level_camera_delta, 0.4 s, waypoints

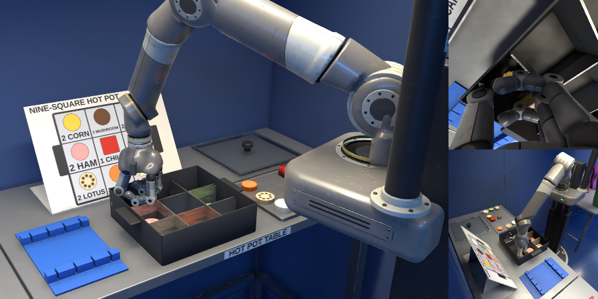R -200 684 1239, 0 100 0, 99 0 -16, 53, tips 0 -63 185, 30 -26 118, 0 13 190, -30 -25 119. Base. Camera 725, 1 38 92, 100 -3 0

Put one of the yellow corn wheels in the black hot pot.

R503416503501494499503t500498499i501500500m500501500r500500500 B500500500
